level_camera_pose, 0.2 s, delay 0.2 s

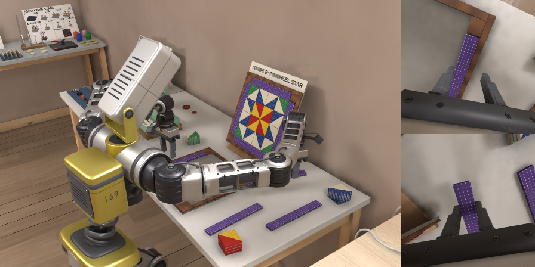R 301 820 1246, 1 100 0, 23 0 -97, 29. L -164 812 1414, 0 100 0, -63 0 78, 52. Base. Camera 1658, -2 46 89, 100 4 0
R575705562501600500523500403029 L459703604500600500437500578052 B500500500

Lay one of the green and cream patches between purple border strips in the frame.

R548702562501600499468500405023 L469701626500600500405500531063
